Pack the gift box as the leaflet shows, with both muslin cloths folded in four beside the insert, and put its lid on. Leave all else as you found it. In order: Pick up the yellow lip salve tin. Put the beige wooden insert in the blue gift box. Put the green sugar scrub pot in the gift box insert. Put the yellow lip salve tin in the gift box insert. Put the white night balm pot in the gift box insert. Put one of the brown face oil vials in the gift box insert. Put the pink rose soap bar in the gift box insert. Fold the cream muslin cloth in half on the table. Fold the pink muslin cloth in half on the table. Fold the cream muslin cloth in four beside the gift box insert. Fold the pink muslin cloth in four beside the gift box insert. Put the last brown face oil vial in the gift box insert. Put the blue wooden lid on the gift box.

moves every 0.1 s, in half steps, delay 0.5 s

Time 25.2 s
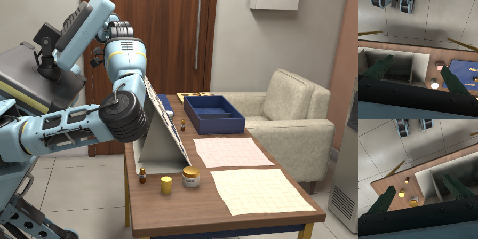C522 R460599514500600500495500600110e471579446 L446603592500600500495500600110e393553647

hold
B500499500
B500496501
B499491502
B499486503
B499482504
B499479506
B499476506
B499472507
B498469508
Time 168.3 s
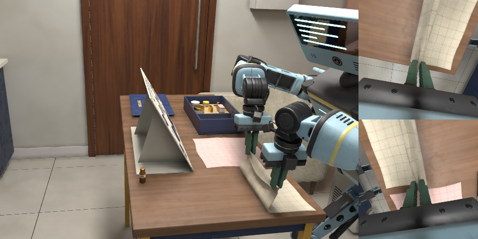C522 R569635516502599486402500483008e571581601 L577635466497599514598501518007e634595407

R526522505 L525522504
R524524502 L522524503
R521524502 L520524503
R518524501 L517524502
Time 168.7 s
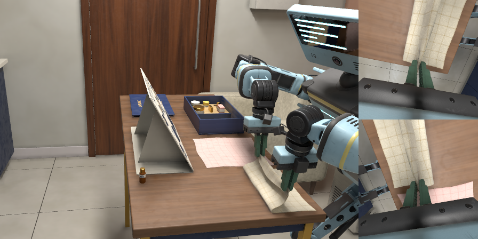C522 R575637517502599486402500483008e571581602 L584638467497599514598501518007e639597405

R515524504 L515524504
R511522502e499504498 L512522503
R510520500e500500497 L510520500
R507520500 L507518500e506500498
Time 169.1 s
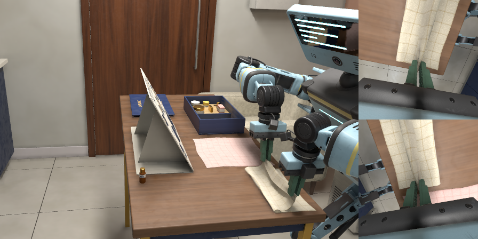C522 R581643518502599486402500483008e571583602 L589643468497599514598501518007e642599403

R506516501 L506516501
R503508500 L501508502
hold
R500500500
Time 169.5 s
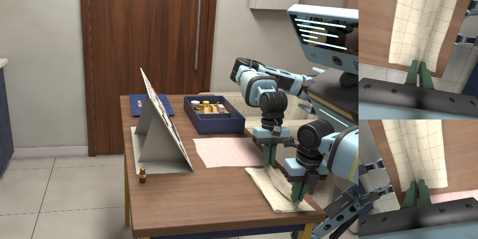C522 R583647518502599486402500483008e570584602 L591647468497599514598500518007e644601402

hold
R500500500500500500507 L502500499500500500507
R504500502 L506500501
R508500501500500500512 L508500501500500500513
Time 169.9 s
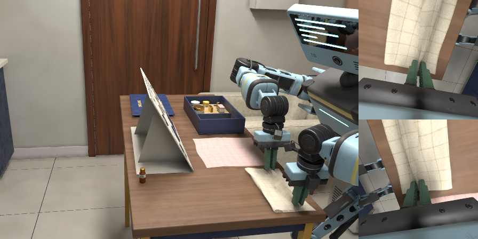C522 R584650518502599486402500483008e570585601 L592650468497599514598500518007e644601402

R511500502 L511500502
R511500502500500500508 L511500502500500500508
R511500502 L511500502
R511498502500500500508 L511500502500500500508
R511498502 L511500502
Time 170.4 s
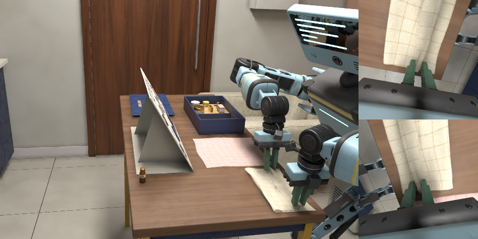C522 R585650519503599486402500483022e570585601 L593650468497599514598500518021e645601402

R510500503500500500508 L510500503499500498508
R510500503 L510500503
R510500503 L510500503
hold
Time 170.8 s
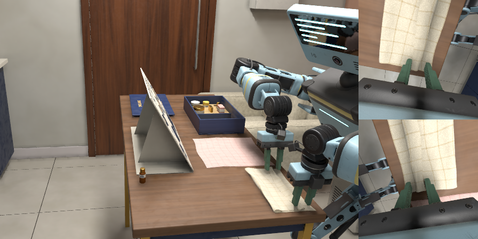C522 R588649519502599486402500483038e570584601 L596650469497599514598501518038e646601401

hold
L500500500
hold
R502500499
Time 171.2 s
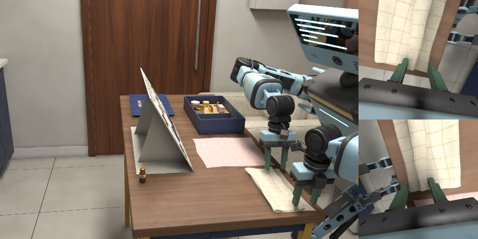C522 R590649520502599486402500483046e570584601 L598650469498599513598500518046e647601401

R503502500 L503502500
R504504502 L506502501
R506504501 L508504501
R508504501 L508504501
R511502502 L511502502
R514500502 L514500502
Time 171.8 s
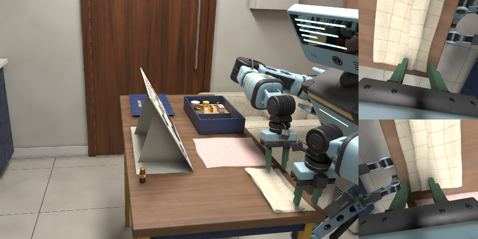C522 R590649519502599486402500483046e570584601 L598650469498599513598500518046e647601401

R516500501 L514500502
R514500502 L514500502
R514500502 L514500502
R515500504 L514500502
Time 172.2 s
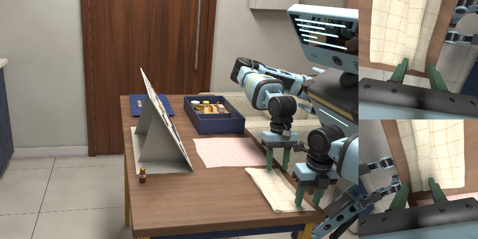C522 R592650520502599486401500483046e570584601 L600651469498599513598500518046e648601401

R515500504 L514500502
R512498503 L512498503
R510492503 L511492502
R508486501 L508486501
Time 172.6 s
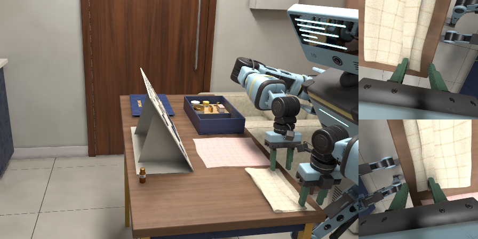C522 R595650520502599486401500483046e570584600 L603651470498599513598500518046e650601400

R507482500 L507480500
R507480500 L506478501
R506480501 L506480501
R504482502 L504484502
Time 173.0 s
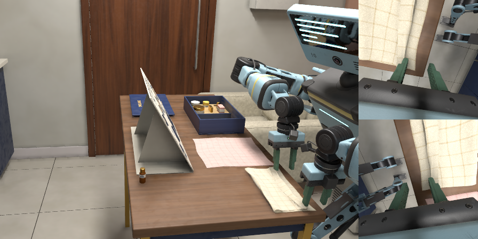C522 R598650521502599486401500483046e571583600 L606650470498599514598500518046e651601400

R501490502 L503490500
hold
hold
R500500500
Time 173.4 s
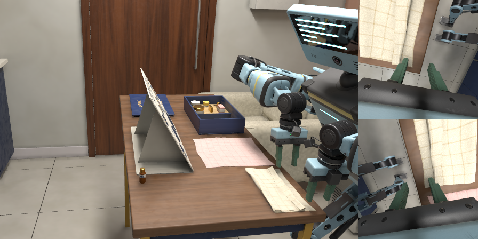C522 R599645521502599486402500483046e571581600 L608645471497599513598500518046e652600400

R499500498 L498502501
R488506494 L487506502
R477512489 L474512505
R473516487 L468516504
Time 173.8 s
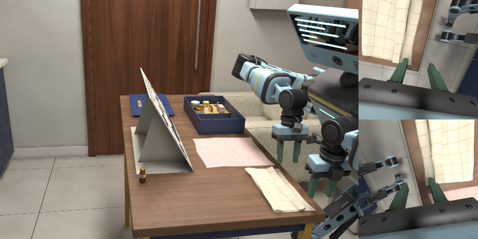C522 R600644521502599486402500483046e571580601 L608644471498599513598500518046e652599400

R473516487 L470514503e481500504
R477514489e498508494 L472514503e482498503
R480514490 L477514502
R487512492 L485512504
R496514498 L493512500
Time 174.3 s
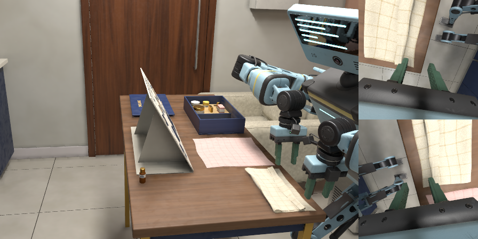C522 R595646519503599486402500483046e571582600 L603646471498599514598500518046e648600401

R500508500 L500510500
R500508500 L502510499
R500506500
hold
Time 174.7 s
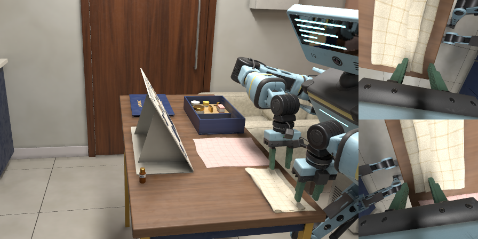C522 R591649517503599486402500483046e570584599 L598649472498599514598500518046e645600402

hold
hold
R504500499 L504500502
R508500501 L507500502
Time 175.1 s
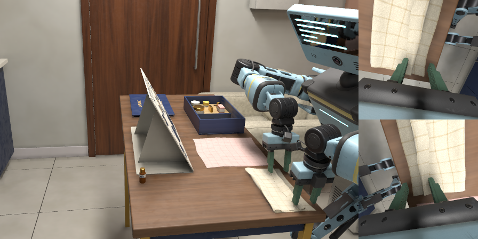C522 R591651517502599486402500483046e570585599 L598651472498599513598500518046e645601402

R511500502 L510500503
R510500503 L511500502
R508500501 L511500502
R508500501 L511500502
R511500502 L508500501
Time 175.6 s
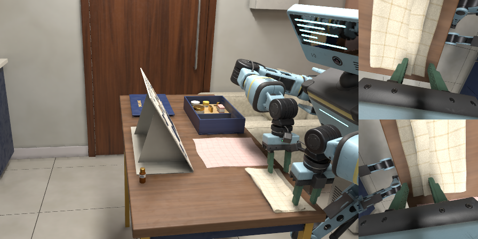C522 R592651517502599486402500483046e570585598 L599651472498599513598500518046e645601402

R511500502 L508500501
R511500502 L510500503
R511500502 L510500503
R510500503 L508500501
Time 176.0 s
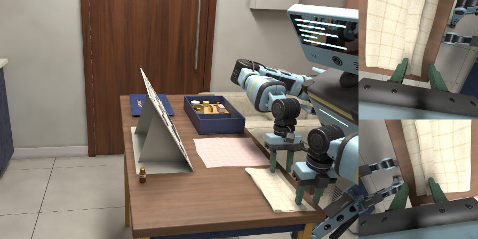C522 R594651518502599486401500483046e570585598 L601651472498599513598500518046e646601401

R508500501 L508500501
R506500501 L506500501
hold
hold
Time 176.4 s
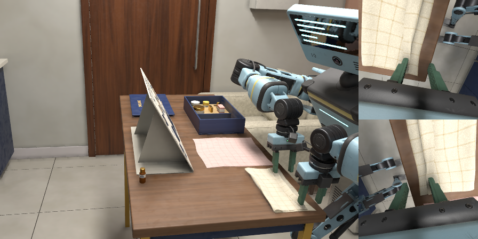C522 R596651518502599486401500483046e570585598 L603651473498599513598500518046e647601401

hold
R500492500 L500492500
R498484501 L500484500
R494482499 L494484499
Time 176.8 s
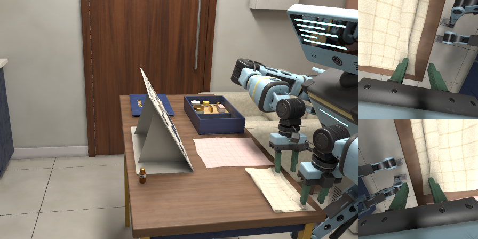C522 R598651518502599486402500483046e570584598 L605651473498599513598500518046e648601401

R488488497 L487488500
R479494495 L480494497
R475500496 L475500496
R475504496 L476504495
R478506497 L479506495
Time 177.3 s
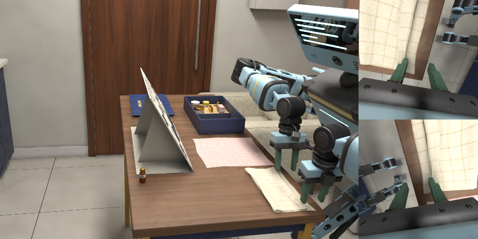C522 R598649518502599486402500483046e571583598 L604649473497599514598500518046e647601401

R486508498 L488508497
R496512501 L494512499
R500514500 L500512500
R500514500 L500512500
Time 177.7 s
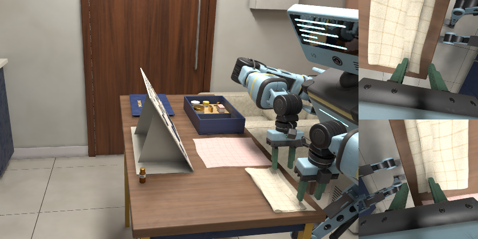C522 R593648517503599486402500483046e570584599 L599648472498599514598500518046e645601402

L500508500
hold
hold
R506500501e502492499 L506500501
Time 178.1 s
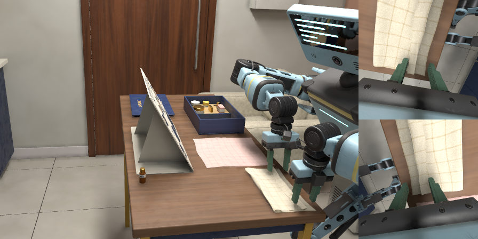C522 R591650517503599486402500483046e570586599 L598650472498599514598500518046e644602402

R510500500 L508500501
R511500502 L511500502
R511500502 L511500502
R511500502 L511500502
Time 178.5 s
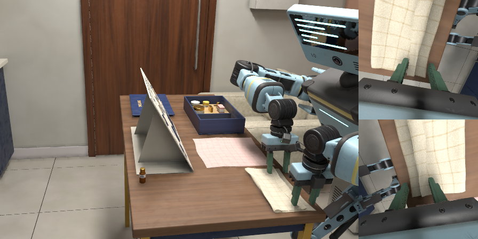C522 R591652517502599486402500483046e570586599 L598652472498599514598500518046e644602402

R511500502 L511500502
R511500502 L511500502
R511500502 L510500503
R510500503 L510500503
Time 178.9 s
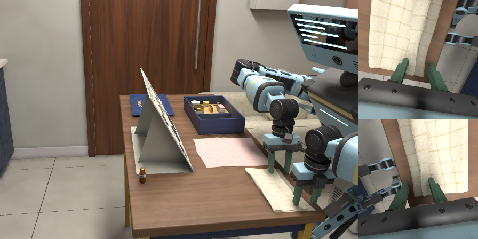C522 R593652518502599486402500483046e570585598 L600652472498599513598500518046e645602402

R510500503 L510500500
L507500500
hold
hold
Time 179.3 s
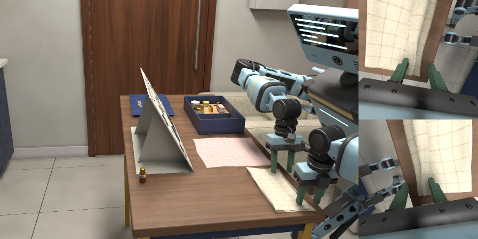C522 R595652518502599486402500483046e570585598 L602652473498599513598500518046e646602401

hold
R503498500 L503498500
R506496501 L506496501
R508496501 L506496501
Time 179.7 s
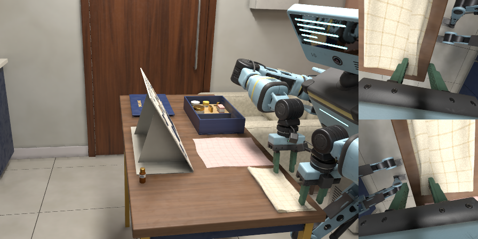C522 R597652518502599486402500483046e570585598 L604652473498599513598500518046e647602401

R508498501 L506498501
R508498501 L508498501
R508496501 L511498502
R510496500 L511498502
R511498502 L510498503e506492495
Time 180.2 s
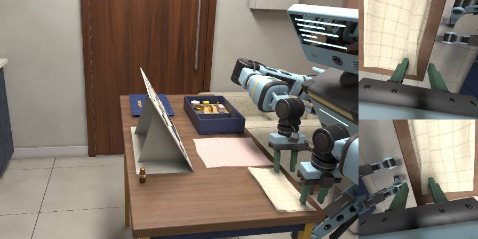C522 R598651519502599486401500483046e570584598 L605651473498599513598500518046e648602401

R511498502e502494496 L510498503
R510498503 L511498502
R508500501 L510500503
R511504502 L510502503
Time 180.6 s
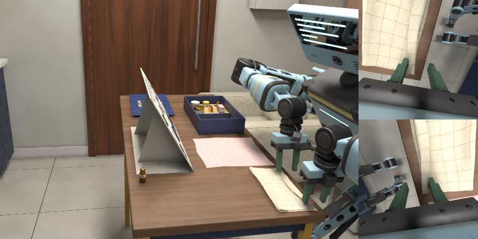C522 R600650519502599486401500483047e571584597 L607650473498599513598500518046e649602401

R511500502 L508500501
R510500503 L510500500
hold
L501500502
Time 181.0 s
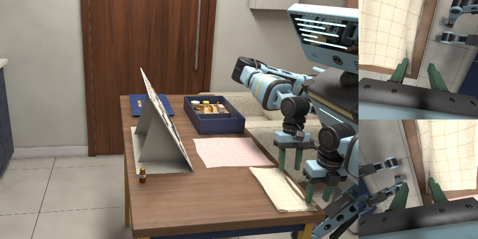C522 R602650519502599486402500483046e571583597 L609650474498599513598500518046e650600400

R500500500
L500500500
R500498500 L500498500
R500488500 L500488500
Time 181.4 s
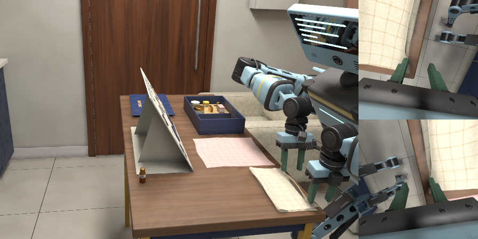C522 R604650520502599486402500483046e571583596 L610650474498599513598500518046e651600400

R496478501 L496478501
R483468498 L483468498
R470462493 L469464495
R453464490 L451466491
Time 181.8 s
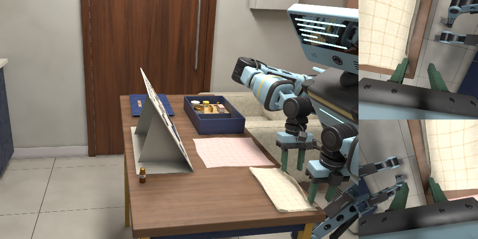C522 R604650520502599486402500483046e571583596 L610650474498599513598500518046e650600400

R439472488500500500494 L439470488500500500495
R430486487 L430484487
R428496486500500500494 L428498486500500500491
R433502490e498508501 L434506489
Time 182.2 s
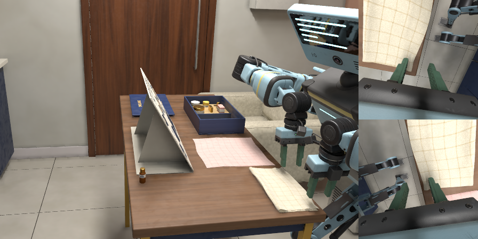C522 R600644519502599486402500483046e571580598 L607644474498599514598500518046e648598401

R447504492e499504498 L448506491e476498511
R471502494 L471502494
R490502497
hold
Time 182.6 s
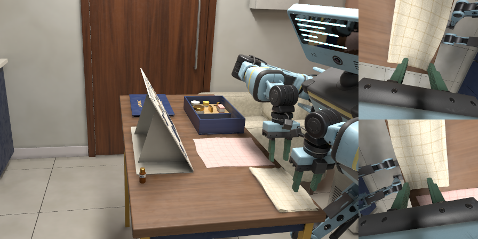C522 R586640516503599486402500483037e571582600 L592640471498599514598499518046e641597404

L500500500
hold
hold
hold
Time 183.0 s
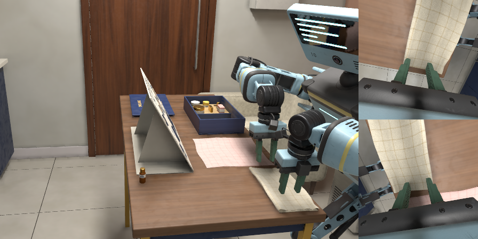C522 R579641515503599486402500483037e571582599 L585641470498599514598499518037e638597405

R504514505 L505516506
R507530510 L508530511
R509540508 L509538508
R507538502 L507538502
R503532500 L504530499
R501522502 L502520499
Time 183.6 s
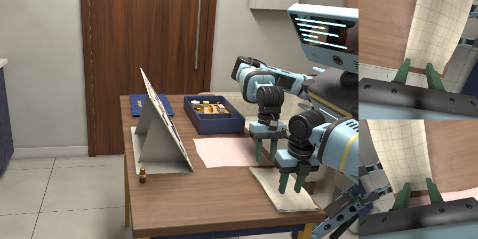C522 R579641515502599486402500483037e571583600 L585641470498599514598500518037e638598405

R501514502 L500512500
R500508500 L500508500
R496504498 L496502501
R490500497 L492500499
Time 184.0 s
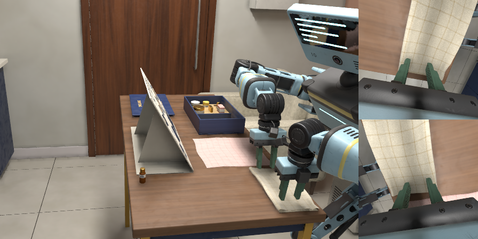C522 R580650516502599486402500483037e570587600 L587650471498599514598500518037e638601405

R489500498 L489500498
R489500498 L489500498
R489500498 L489500498
R489500498 L489500498
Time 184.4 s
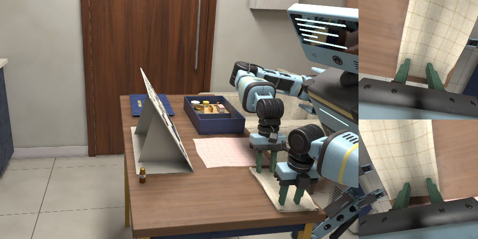C522 R580652516502599486402500483037e569588600 L587651471498599514598500518037e638602405

R488500497 L489500498
R488498497 L490500497
L494498499
R498496501 L497496500
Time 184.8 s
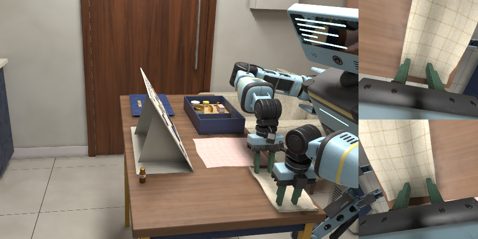C522 R578652516502599486402500483037e569589600 L585651471498599514598500518037e637602406

R498486501 L500486500
R500472500 L500476500
R500458500 L500460500
R502452499 L500454500e498476501
